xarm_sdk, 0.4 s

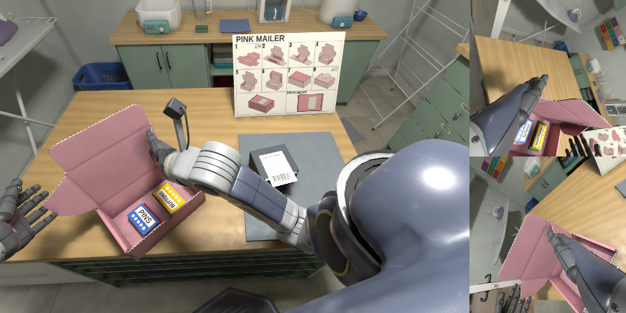R 449 8 1095, 43 87 -24, 69 -49 -54, 29, tips 55 104 75, 27 143 97, 4 152 103, -18 145 97, -40 123 85. L 463 133 1088, 39 -89 -23, -72 -45 53, 30, tips 56 -104 74, 27 -144 97, 5 -154 102, -18 -143 100, -39 -121 88. Base. Head -32 52. Camera 96 -39 1471, 52 -33 -79, -53 -85 0
right.set_servo_cartesian([448.8, 8.1, 1095.1, -114.2, -53.8, -6.1])
right.set_gripper_position(253)
right.move_thumb(55.4, 103.9, 74.6)
right.move_index(26.7, 142.7, 97.1)
right.move_middle(3.8, 152.2, 102.9)
right.move_ring(-18.0, 144.6, 97.2)
right.move_little(-40.0, 123.0, 85.3)
left.set_servo_cartesian([462.7, 133.4, 1088.1, 113.6, -54.3, 3.8])
left.set_gripper_position(263)
left.move_thumb(55.9, -104.0, 74.1)
left.move_index(26.7, -143.7, 96.6)
left.move_middle(4.7, -153.7, 101.6)
left.move_ring(-17.9, -143.0, 100.2)
left.move_little(-39.4, -120.5, 88.3)
base.move(0.0, 0.0, 0.0)
head.move(-32.1, 51.9)

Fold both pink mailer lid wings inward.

right.set_servo_cartesian([449.0, 8.6, 1095.1, -113.9, -53.7, -6.2])
right.set_gripper_position(244)
right.move_thumb(55.3, 103.6, 74.3)
right.move_index(26.4, 142.6, 98.1)
right.move_middle(4.1, 151.1, 104.4)
right.move_ring(-18.0, 144.4, 97.3)
left.set_servo_cartesian([457.8, 125.3, 1087.4, 113.9, -54.2, 4.4])
left.set_gripper_position(267)
left.move_thumb(55.9, -104.4, 74.2)
left.move_index(26.6, -144.2, 95.9)
left.move_middle(4.8, -153.9, 101.4)
left.move_ring(-18.1, -144.0, 98.4)
left.move_little(-39.8, -121.0, 87.1)
base.move(0.0, 0.1, 0.0)
head.move(-32.0, 51.9)
